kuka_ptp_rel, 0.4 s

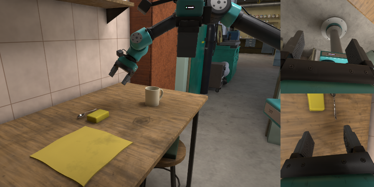R joints -6 57 65 5 28 96, 864 -148 171, 49 38 -78, 87 -25 43, 67. L joints -12 22 104 -23 61 25, 573 247 344, 0 0 -100, 0 -100 0, 94. Camera 596 718 382, 17 -94 -31, -98 -18 0

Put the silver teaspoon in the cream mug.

R: PTP_REL {A1 0.71, A2 9.70, A3 -12.99, A4 7.67, A5 -5.86, A6 17.51}
R: GRIP(64.4)
